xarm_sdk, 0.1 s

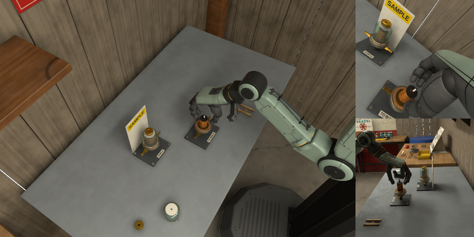R 480 -105 119, 3 0 -100, 97 -26 3, 46, tips 19 24 149, 30 89 150, 8 89 150, -13 48 79. Camera 414 503 974, 16 -55 -82, -96 -27 0
arm.set_servo_cartesian([480.0, -105.1, 118.7, 178.5, -0.5, 74.9])
arm.set_gripper_position(336)
arm.move_thumb(18.9, 24.0, 148.9)
arm.move_index(30.5, 88.8, 149.9)
arm.move_middle(7.7, 88.7, 149.7)
arm.move_ring(-13.4, 48.3, 79.3)

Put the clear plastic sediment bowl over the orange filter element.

arm.set_servo_cartesian([480.1, -103.0, 146.6, 179.4, 0.0, 74.9])
arm.set_gripper_position(472)
arm.move_thumb(19.9, 13.0, 148.9)
arm.move_index(30.5, 98.8, 149.9)
arm.move_middle(7.7, 98.7, 149.7)
arm.move_ring(-13.4, 48.3, 79.4)
